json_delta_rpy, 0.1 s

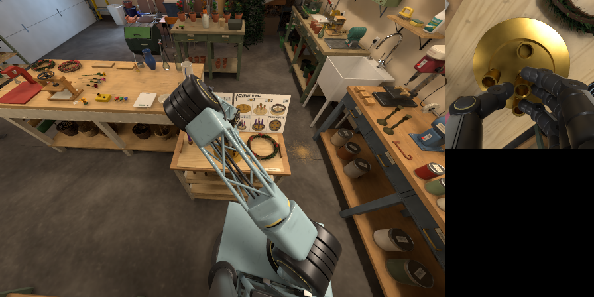R 635 324 104, 0 0 -100, -63 -77 0, 25, tips 0 -21 175, 30 10 175, 0 28 180, -30 9 175. Camera 10 220 965, 55 13 -83, 23 -97 0

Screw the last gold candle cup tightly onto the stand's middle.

{"arm": {"position": {"x": -1.1, "y": -1.2, "z": 6.8}, "thumb": {"thumb_x": 0.0, "thumb_y": -1.5, "thumb_z": -0.3}, "ring": {"ring_x": 0.0, "ring_y": 1.9, "ring_z": 0.0}}}
